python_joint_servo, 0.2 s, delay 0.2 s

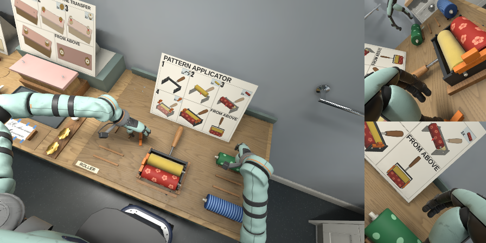R joints 38 34 -4 112 73 -122 65, 537 -256 126, 0 0 -100, 100 6 0, 62, tips 13 2 105, 18 77 106, 4 77 105. L joints 75 72 -72 115 107 -51 2, 458 143 104, -1 0 -100, -38 93 0, 36, tips 13 -15 104, 18 -64 106, 3 -64 106. Torso joints 230. Base. Camera 225 -77 793, 48 11 -87, 39 -91 11
right.servo_j([0.669, 0.601, -0.073, 1.958, 1.272, -2.131, 1.134])
right.gripper.move(0.062)
right.move_thumb(0.013, 0.002, 0.105)
right.move_index(0.018, 0.077, 0.106)
right.move_middle(0.004, 0.077, 0.105)
left.servo_j([1.307, 1.251, -1.255, 2.012, 1.866, -0.886, 0.038])
left.gripper.move(0.036)
left.move_thumb(0.013, -0.015, 0.104)
left.move_index(0.018, -0.064, 0.106)
left.move_middle(0.003, -0.064, 0.106)
torso.move(0.230)
base.move(0.000, 0.000, 0.000)

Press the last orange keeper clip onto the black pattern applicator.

right.servo_j([0.669, 0.601, -0.073, 1.959, 1.273, -2.132, 1.135])
right.move_index(0.018, 0.077, 0.105)
left.servo_j([1.293, 1.240, -1.267, 1.958, 1.791, -0.857, 0.104])
